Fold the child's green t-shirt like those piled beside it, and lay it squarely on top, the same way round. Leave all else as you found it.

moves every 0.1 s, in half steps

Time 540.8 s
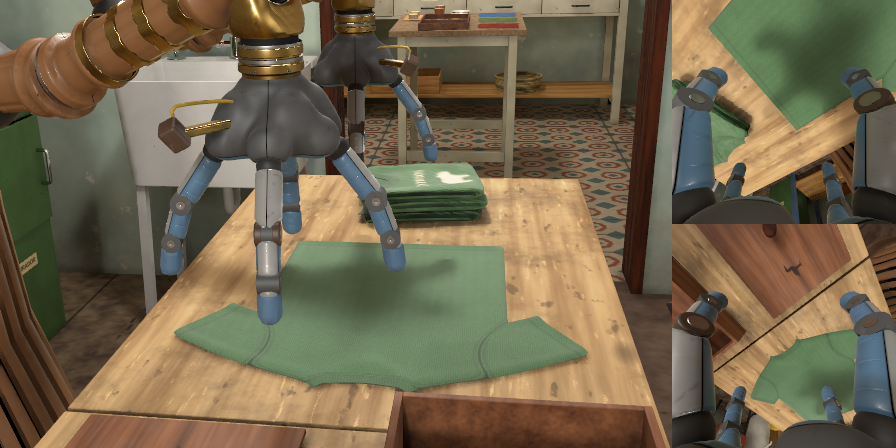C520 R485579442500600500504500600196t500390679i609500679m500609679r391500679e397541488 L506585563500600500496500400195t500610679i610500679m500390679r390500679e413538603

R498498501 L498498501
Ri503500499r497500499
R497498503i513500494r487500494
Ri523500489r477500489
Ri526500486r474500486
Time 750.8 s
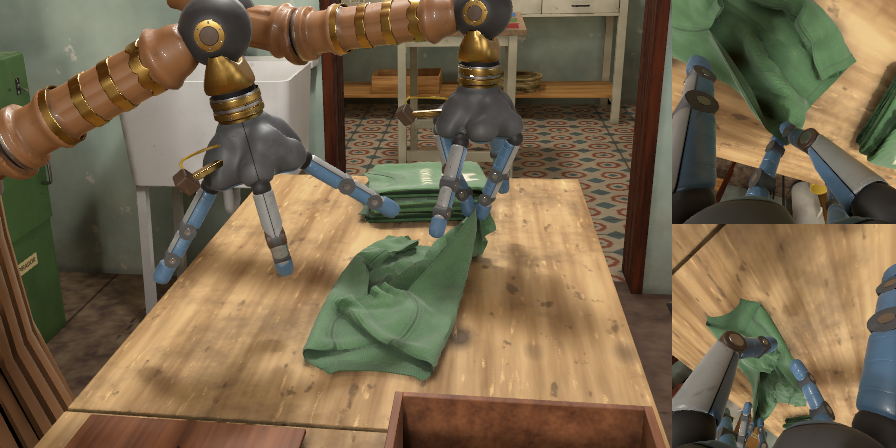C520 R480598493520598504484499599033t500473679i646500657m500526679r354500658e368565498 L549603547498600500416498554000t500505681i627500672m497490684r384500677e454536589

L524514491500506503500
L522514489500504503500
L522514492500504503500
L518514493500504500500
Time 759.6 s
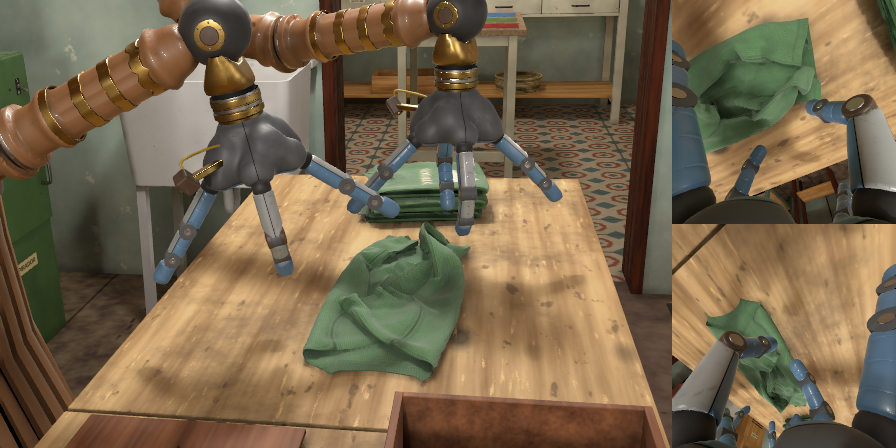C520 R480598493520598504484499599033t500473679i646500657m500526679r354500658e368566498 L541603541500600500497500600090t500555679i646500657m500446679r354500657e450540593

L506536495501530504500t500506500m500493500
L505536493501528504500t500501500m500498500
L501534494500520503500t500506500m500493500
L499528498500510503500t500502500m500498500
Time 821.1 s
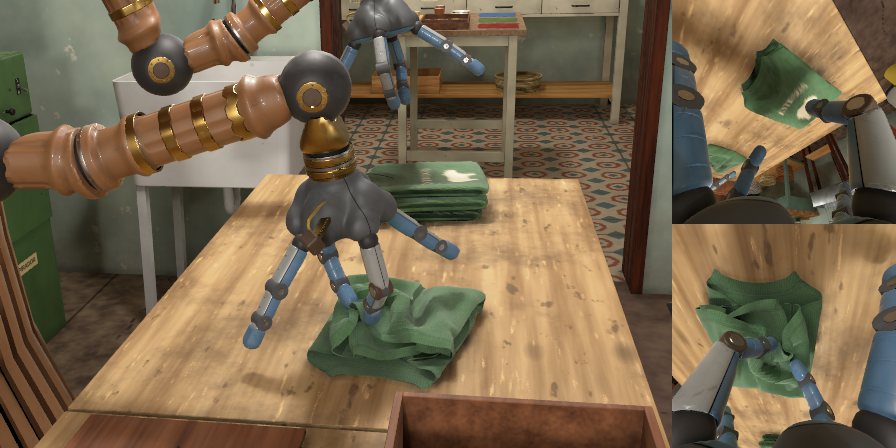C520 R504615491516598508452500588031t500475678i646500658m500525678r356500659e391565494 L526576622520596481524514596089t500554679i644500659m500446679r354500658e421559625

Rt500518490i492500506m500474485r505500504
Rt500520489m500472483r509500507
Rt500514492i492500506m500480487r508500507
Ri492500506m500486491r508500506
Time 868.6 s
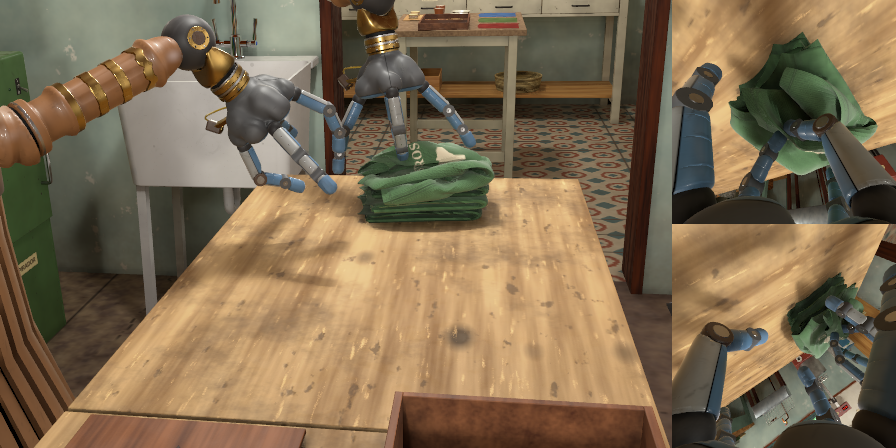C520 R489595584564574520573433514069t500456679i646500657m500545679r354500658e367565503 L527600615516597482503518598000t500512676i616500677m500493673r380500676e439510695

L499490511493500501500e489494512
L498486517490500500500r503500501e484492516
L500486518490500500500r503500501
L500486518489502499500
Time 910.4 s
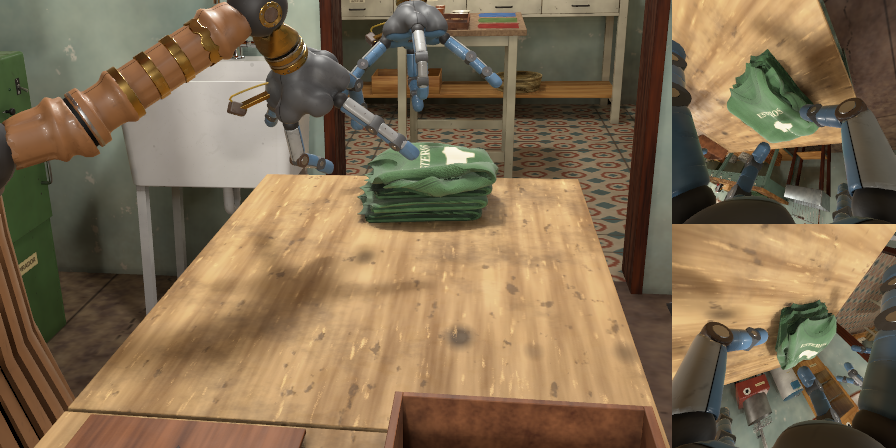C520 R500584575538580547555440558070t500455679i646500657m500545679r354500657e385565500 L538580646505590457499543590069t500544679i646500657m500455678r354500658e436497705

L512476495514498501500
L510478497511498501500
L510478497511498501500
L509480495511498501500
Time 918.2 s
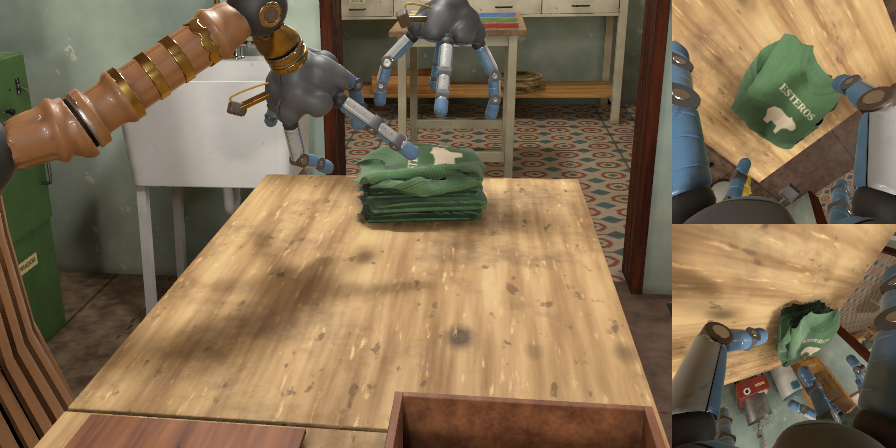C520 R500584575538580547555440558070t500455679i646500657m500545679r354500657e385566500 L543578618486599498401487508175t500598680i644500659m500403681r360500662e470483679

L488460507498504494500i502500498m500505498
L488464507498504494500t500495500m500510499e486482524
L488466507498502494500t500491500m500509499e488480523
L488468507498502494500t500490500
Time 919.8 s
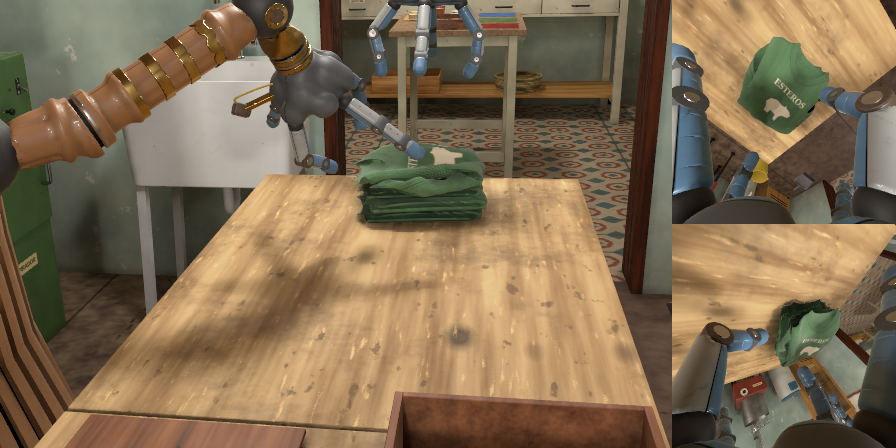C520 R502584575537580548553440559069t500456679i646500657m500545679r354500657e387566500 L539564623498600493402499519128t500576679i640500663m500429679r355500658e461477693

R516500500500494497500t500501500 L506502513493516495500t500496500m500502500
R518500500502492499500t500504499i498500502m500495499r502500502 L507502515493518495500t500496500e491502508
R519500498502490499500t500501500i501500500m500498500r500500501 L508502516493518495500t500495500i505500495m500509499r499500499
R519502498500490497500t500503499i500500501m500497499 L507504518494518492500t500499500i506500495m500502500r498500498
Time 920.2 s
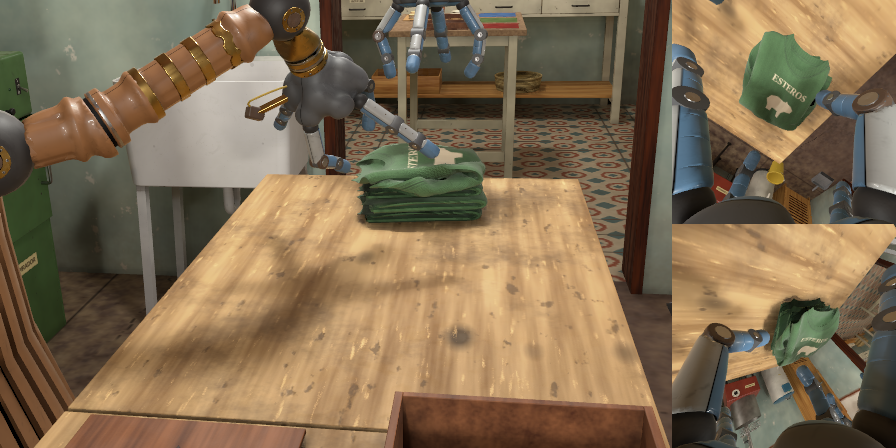C520 R506585576535579550549439562064t500459679i645500658m500542678r354500658e391565500 L541565627499599489405503531122t500572679i640500663m500430679r356500660e458478696

R520504499500490497500t500500501i501500499m500500501 L505508519492520491500t500495500m500505500
R521504501500490497500t500502499i499500501m500497499r501500500 L505508519491522492500t500495500m500503500
R520506502499490498500t500499500i500500499m500499500r499500499 L505510519492524494500t500493500m500505500
R521506501500490497500i503500497r497500497 L505512519491524492500t500495500m500505500
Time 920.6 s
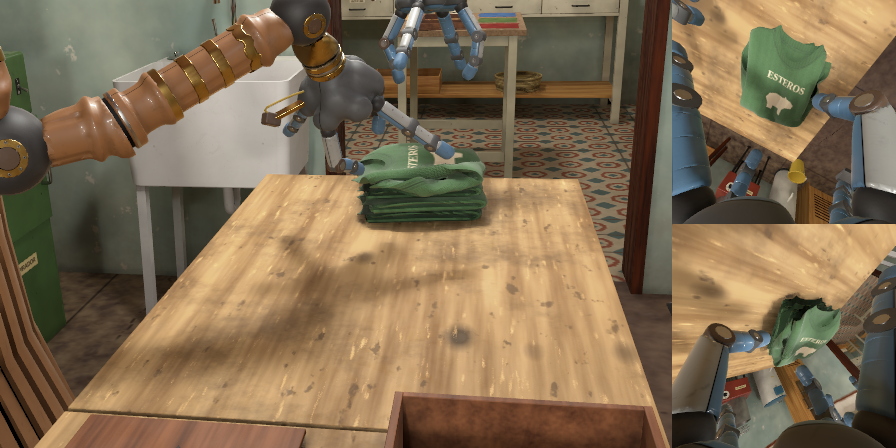C520 R511586576532579553542438567062t500459678i643500660m500541678r358500661e397564500 L543568631503598481413512549109t500565679i645500658m500436679r357500660e453481698

R523508502500490497500i502500498m500502501r496500497 L504512520491524492500t500495500m500505500
R520510502500488497500t500503499i502500498m500496499r498500498 L502512519491526492500t500495500m500505500
R518508503500488497500t500501500i503500497m500500501r498500498 L504514517490526490500t500495500m500505500e488516505
R518510503502488499500t500503499i502500498m500495498r500500499 L502514519490526490500t500495500m500505500
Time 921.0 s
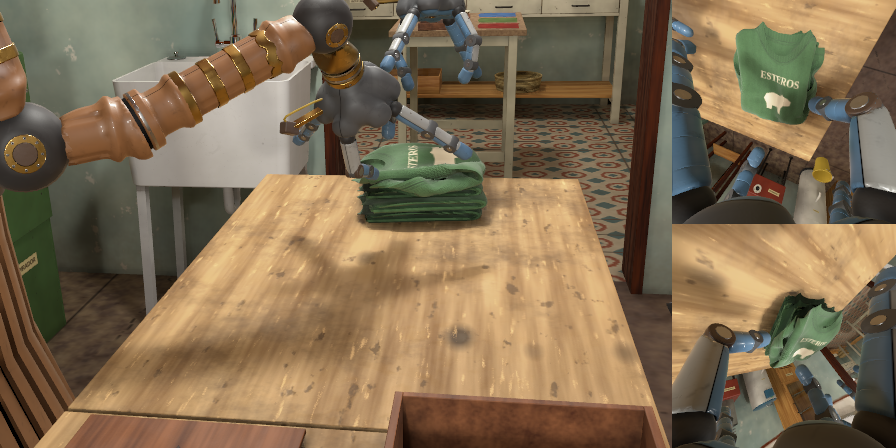C520 R516589578528578556535438570060t500460678i642500661m500540678r355500658e402563499 L544571636504596473426521564097t500559679i646500658m500442679r357500660e449485701

R521510506502488499500t500500501i504500496m500501501r499500499 L501514517491528492500t500495500m500505500
R519510505500488497500t500501500i504500497m500497499r499500500 L500516516491528492500t500495500m500505500
R518510506502486496500t500504499i501500499m500493498r504500504 L501516517490526490500t500495500m500505500
R518508506502486496500t500499501i504500496m500501501r501500500 L498514517488526489500t500495500m500505500
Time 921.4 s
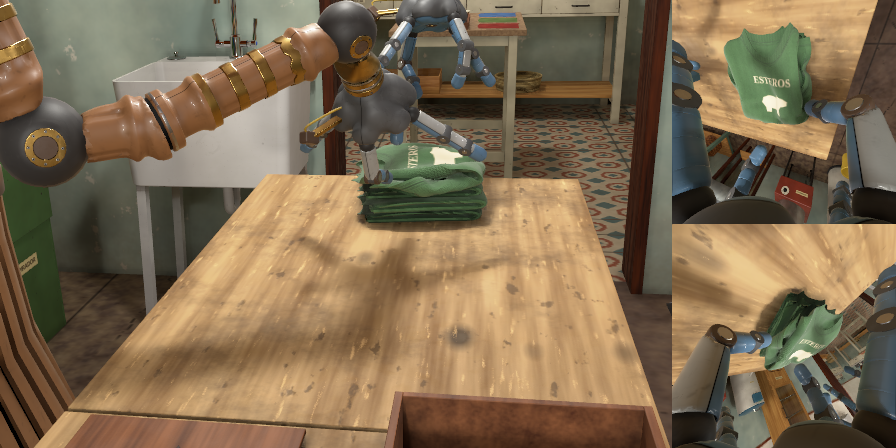C520 R520591579524577559527436572055t500462678i643500660m500536677r355500658e409561499 L545574639504594465441530575086t500553679i646500658m500447679r357500660e446490701

R515508506500488497500t500498501r499500499 L496514517488524489500t500495500m500505500
R512510505500488497500 L493518516489524486500t500495500m500505500
R512514505502488496500 L490520516487522485500t500494498i499500500m500508498r498500498e477530501
R515514506502488496500m500501500 L490520516484520484500t500498500i500500499m500502500r497500497e479530499
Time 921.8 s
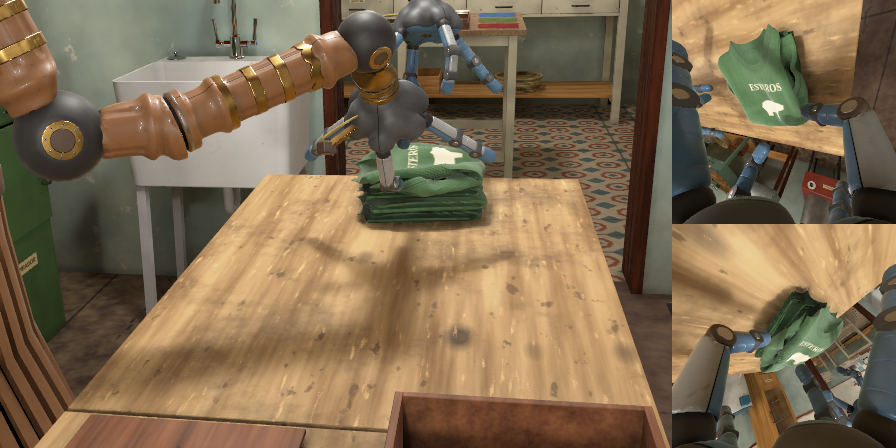C520 R524594581520576562517435574060t500460679i646500657m500539679r356500659e414560498 L544579643506589454461545581070t500545678i644500659m500455678r358500661e440497702

R514516507503488497500 L490520516486520486500t500496500i501500499m500504500
R512518508503490497500 L487522516487520485500t500495499i499500501m500508498r498500498
R511516507502490496500 L486524514487520485500t500499500i501500500m500501500r496500496
R508516506502490496500 L485526513489520486500t500500501m500500501r496500496
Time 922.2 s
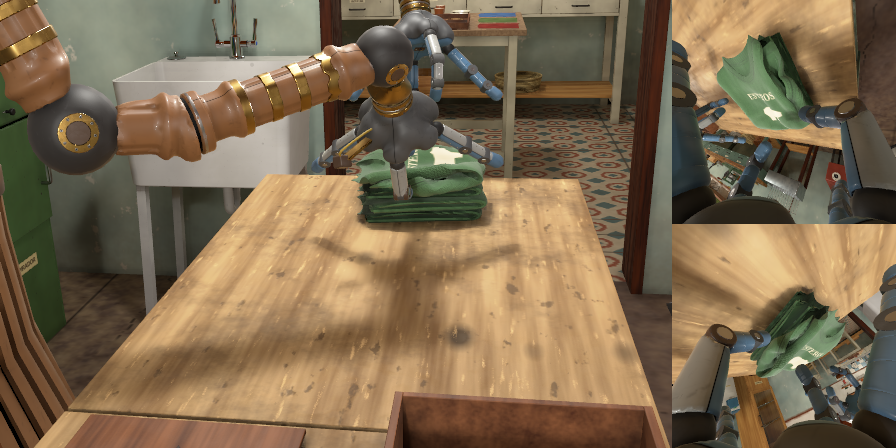C520 R527599584516575564509434574060t500460679i646500657m500540679r356500659e419558498 L542584647507582444480556580064t500543678i646500658m500459678r359500662e435504701

R506516508503490497500r498500498 L486526511487520487500t500494499i496500503m500508498r498500498
R508516509503490497500 L489528509487518487500t500499501i500500499m500500501r495500496
R509514511502490496500 L492528506490518488500t500497499i500500499m500504499r495500496
R508510509502492496500r497500497 L494526505491516489500t500490496i497500503m500514495r498500498
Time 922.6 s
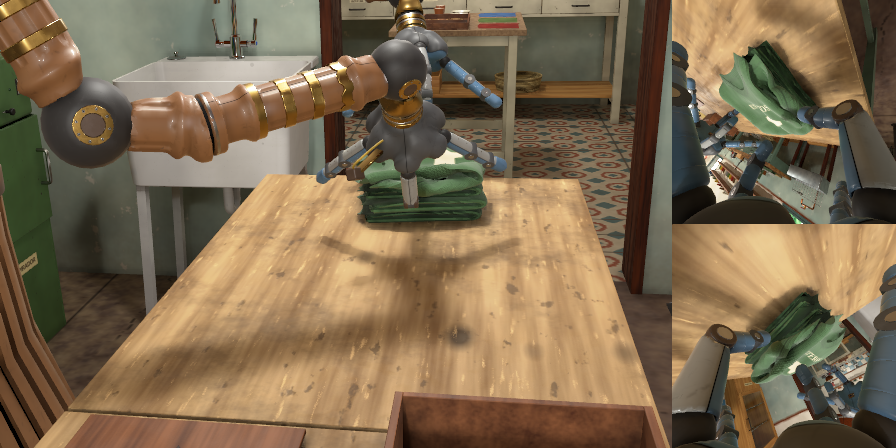C520 R529602586513574567503433574060t500460679i646500657m500540679r356500660e423556499 L540590649506577436496564577059t500540678i644500658m500461678r357500660e433511698

R506508511502494499500 L494528502491514489500t500500501i501500500m500498501r497500497
R503508513 L496528495494510492500t500504502i502500499
R503504516500498500500 L496528485497506497500e518510480
R502504519 L495528475e514510483
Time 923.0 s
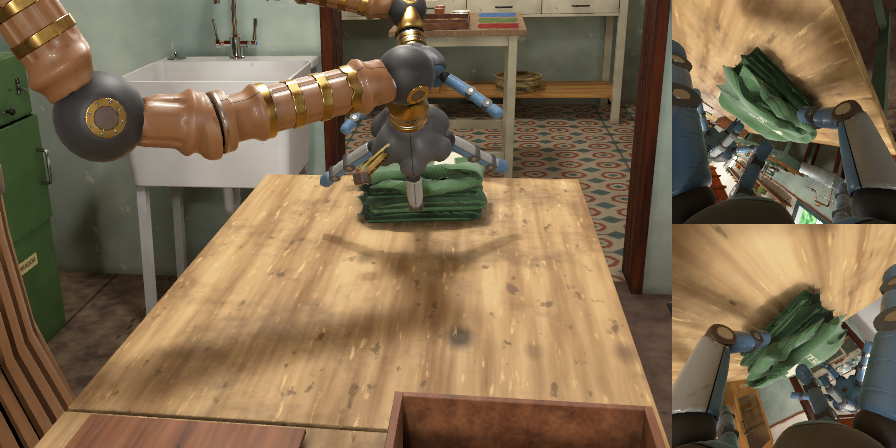C520 R531604590510573567500432573060t500460679i646500657m500540679r356500660e426554500 L539597647505573432506568573060t500540679i646500658m500460679r354500658e435515694

R500504518 L496528470500500500500e512512483
R497502513 L495518475e509510485
R499496508 L496504485
R498492510 L497496490
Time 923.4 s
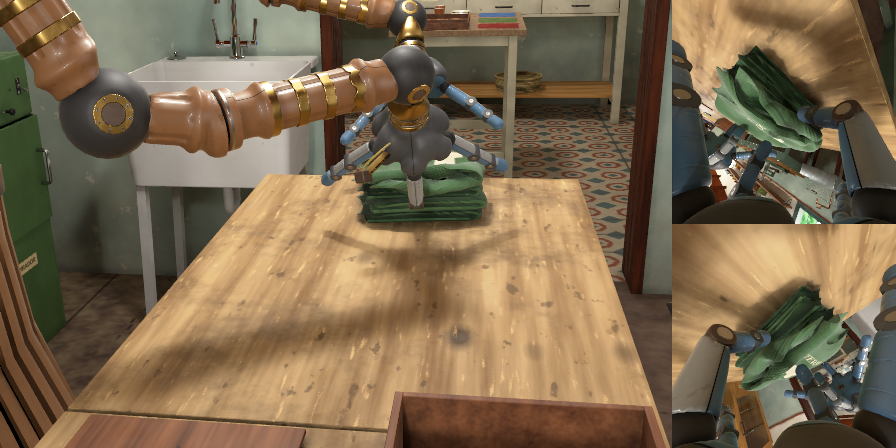C520 R531605593510573567500432574060t500460679i646500657m500540679r356500660e428554501 L539601643505573431506568573061t500540679i646500658m500460679r354500658e436517692

R499494511 L498496488
R500492513 L497496487
R499488514 L499496486
R499488514 L499498486
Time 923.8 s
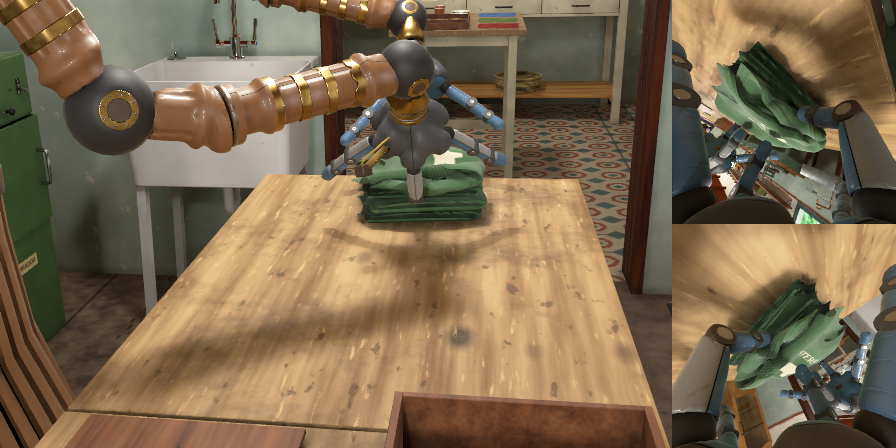C520 R531603596510573567500432574060t500460679i646500657m500540679r356500660e429553502 L539601640505573432506568573061t500540679i646500658m500460679r354500658e435518692

R499490514 L497496484
R499490514 L494496484
R499488514 L496496485
R499488514 L497496484
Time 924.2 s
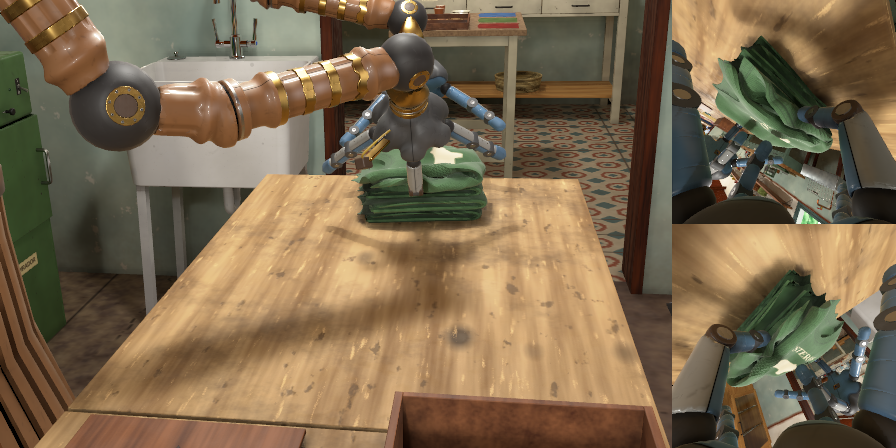C520 R531601600510573567500432574060t500460679i646500657m500540679r356500660e431552503 L539601637505573432506568573061t500540679i646500658m500460679r354500658e435518691

R499492514 L497496484
R499494514 L499496486
R499494514 L497496487
R499496514502500499500 L496498485
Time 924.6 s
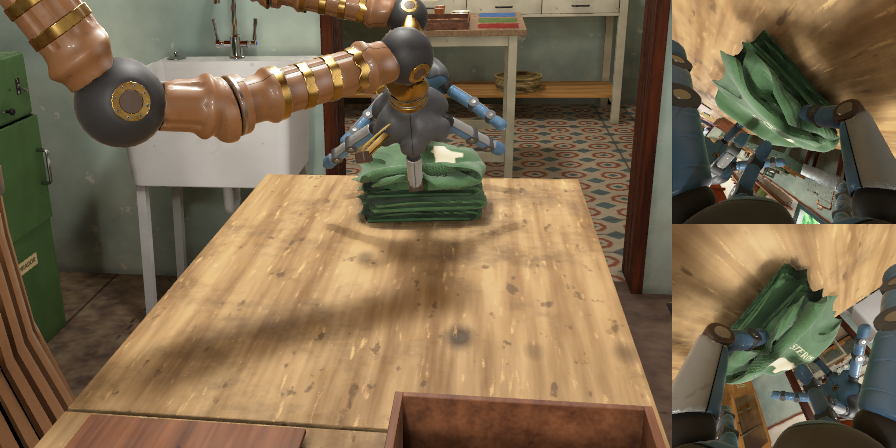C520 R531600602511574567501433574064t500456680i646500657m500540679r356500660e432551504 L539600636505573432506567574063t500543679i646500658m500460679r354500658e435518691

R499498514t500505499 L494500484t500497499
Lt500496499
Rt500508498 Lt500494499
Rt500507499
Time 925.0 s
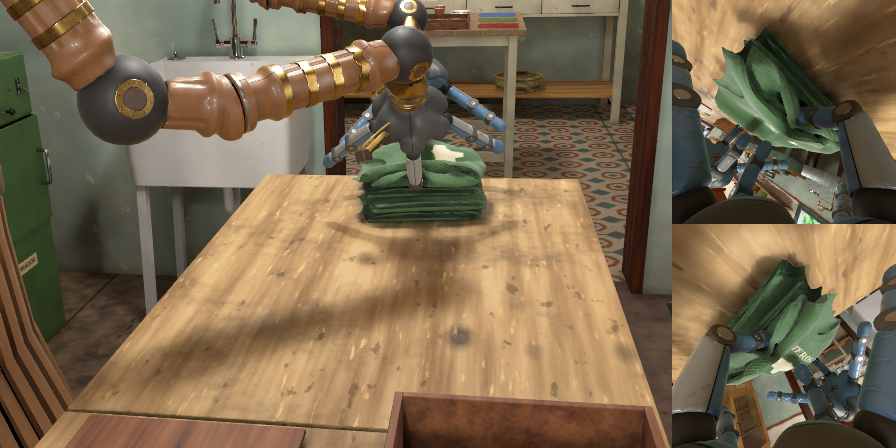C520 R531600604511574567500433574059t500461679i646500657m500540679r356500660e433551505 L539600634505573432506568573060t500539678i646500658m500460679r354500658e435519691

R499498498t500501500
Rt500498501
hold
Rt500498500 L495496497t500501500
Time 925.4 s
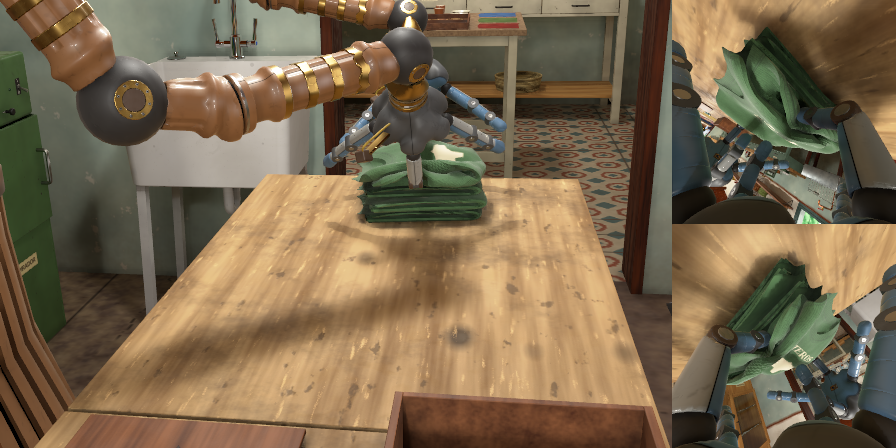C520 R532600604511573567500432574059t500461679i646500657m500540679r356500660e432551505 L539600634505573432506568573058t500538678i646500658m500460679r354500658e435519691

R497498497 Lt500502500
hold
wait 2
R496496493 L498498501
R495496488 L498498507e510492500
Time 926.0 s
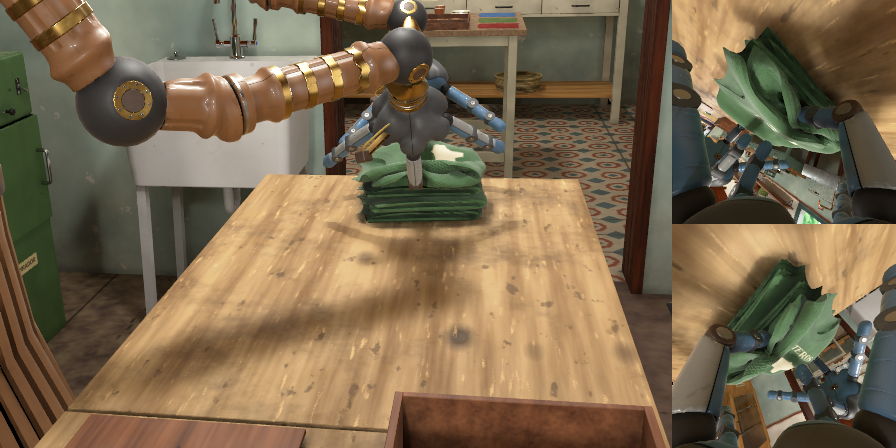C520 R531600604511573567500432574060t500460679i646500657m500540679r356500660e432551505 L538600634505573431506568573060t500540678i646500658m500460679r354500658e435519691

R497498484 L498498510
R498498481 L497498513t500501501
R498498481 L500496516
R496498480 L500494518
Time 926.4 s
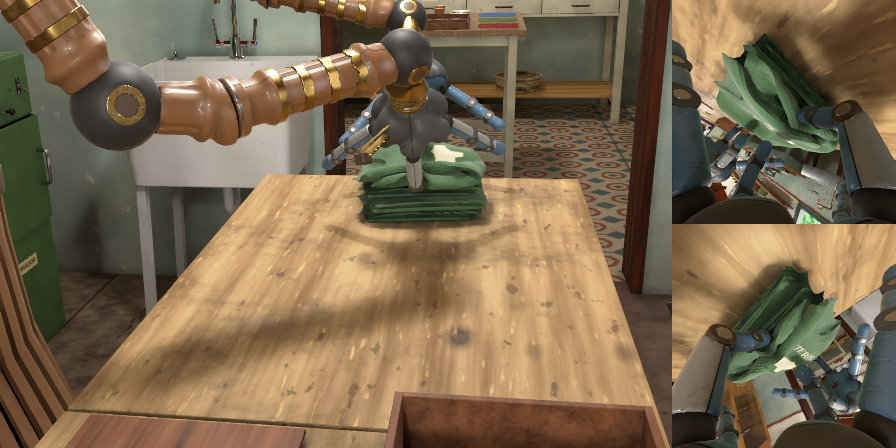C520 R531600600511573567500432573060t500460679i646500657m500540679r356500660e431552504 L538600637505573431506568573060t500540679i646500658m500460679r354500658e435518692

R497496477 L499494521
R497494474 L499492524
R494492474 L499488524
R491492471 L498486523502500499500
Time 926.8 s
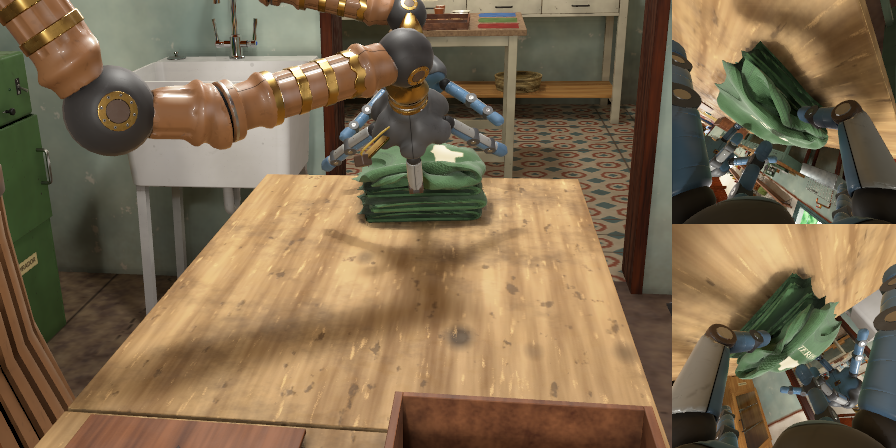C520 R531599595511573567500432573060t500460679i646500657m500540679r356500660e429553502 L539599643505573431506568573061t500540679i646500658m500460679r354500658e435517693

R490492472500504500500 L499486514504500499500
R489490478500510503500 L499486506507498502500
R485490479498516504500 L497484500510498502500e509478511
R484486477498520504500 L499480498513498500500
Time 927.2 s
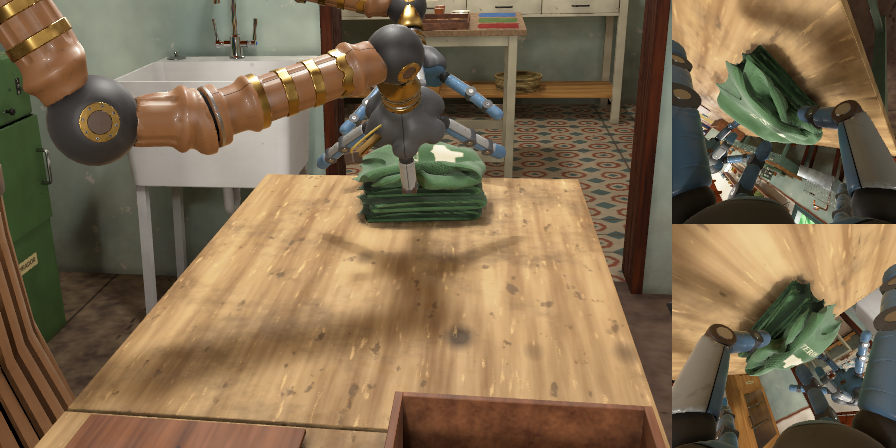C520 R529597590515574566507433574060t500460679i646500657m500540679r356500660e423556500 L539596645505576435505565576061t500540679i646500658m500460679r354500658e434514695

R478486477499520506500 L499476498514498501500
R475486476499520506500t500499500m500501500 L499476496514498501500
R474486478498520504500 L499476498514498501500
R472486479498520504500t500499500m500502500 L499476498514498501500t500501500m500499500
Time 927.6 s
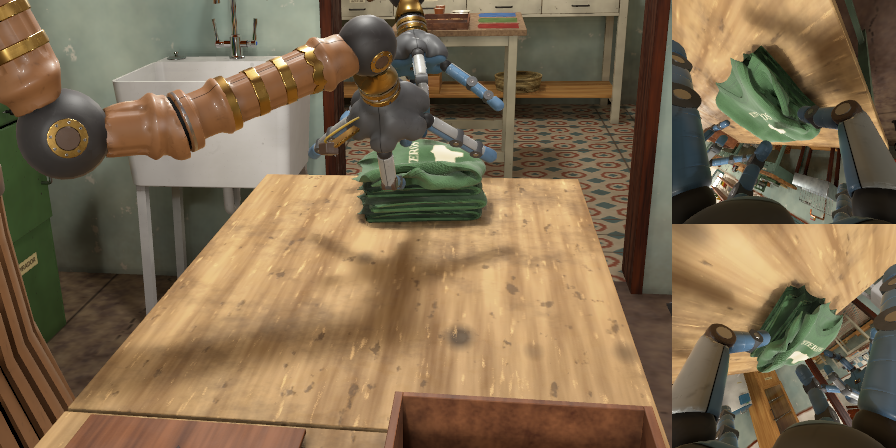C520 R524594585522575562521434572062t500459679i646500657m500540679r356500660e414560499 L539592645505582444503556583061t500540679i646500658m500460679r354500658e434509699

R468486480498520504500m500501500 L502472499514498501500
R465484482498520504500t500499500m500501500 L502472496513498503500t500502500m500498500
R463482484498520504500m500501500 L502470496513498503500
R460482483499518506500t500498500 L502470496513498503500e521466506
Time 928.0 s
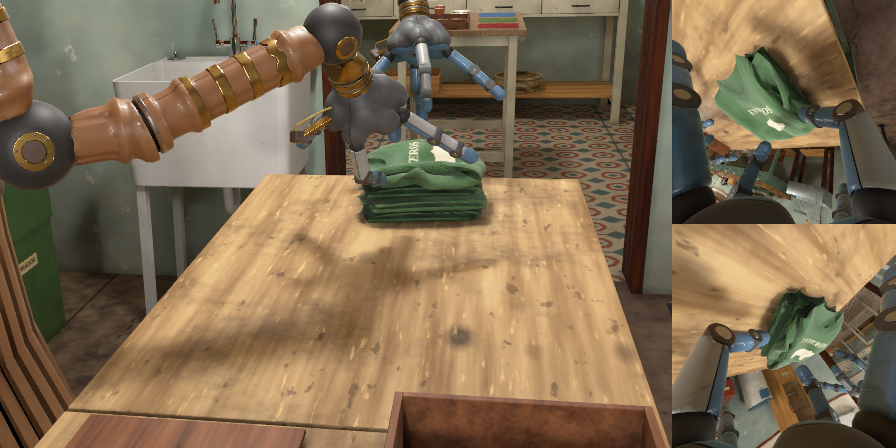C520 R518591581528576558533435569063t500458679i646500657m500541679r356500660e403563500 L540587646505587451501549587064t500542679i646500658m500458679r354500658e436503701

R459482485499518506500t500499500m500501500 L502472496513498503500m500499500
R460480486498516504500t500499500m500502500 L502474496511498501500t500501500m500499500
R460480489498516504500t500499500 L500474497511498501500m500499500
R458484490498514504500 L500474497511498501500t500502500m500498500
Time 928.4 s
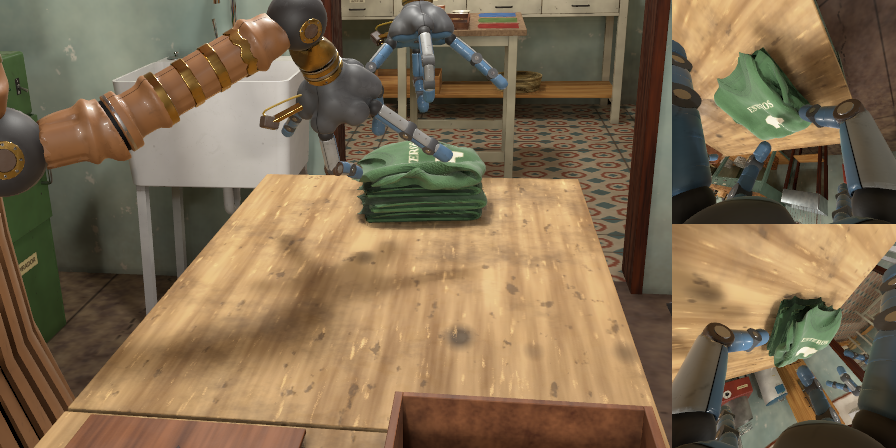C520 R510587578533578553544437564066t500457679i646500657m500543679r356500660e394565500 L541582646505591460498540591066t500543679i646500658m500457679r354500658e439497703

R461486491498514504500t500499500 L501474494510498502500
R465488490500512503500t500499500m500501500 L501476494510498502500
R468486490498510501500t500499500 L503476497508500501500
R472486492498510501500 L503480497506500501500
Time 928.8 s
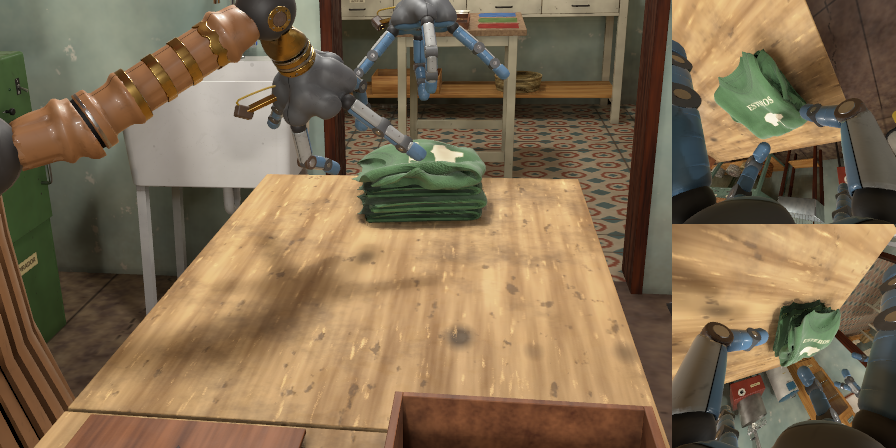C520 R501584575537579548553439559069t500456679i646500657m500544679r356500660e386566500 L542576645504595468496533594069t500545679i646500658m500456679r354500658e442492703

R483492496 L500488497
L499494498
R499498498
hold
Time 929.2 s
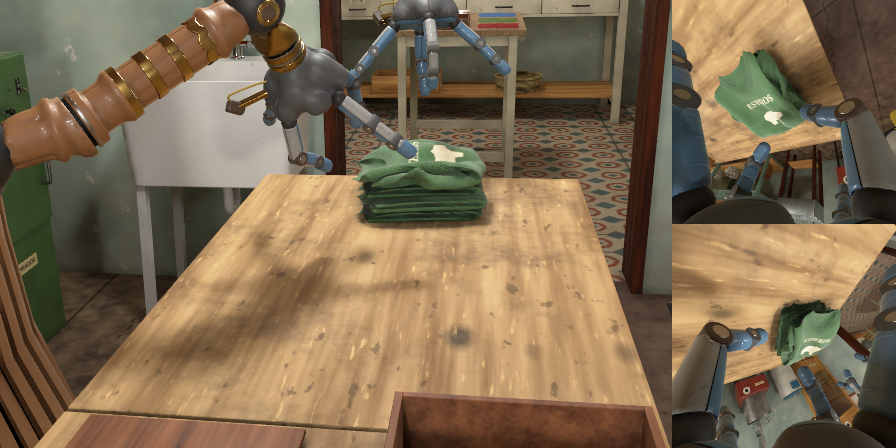C520 R499583575538580547555440558070t500455679i646500657m500545679r356500660e385566500 L542575645504595468496532595069t500545679i646500658m500455679r354500658e442491703

hold
R497498497
L495498494503500500500t500494500m500505500
L493502488506500501500
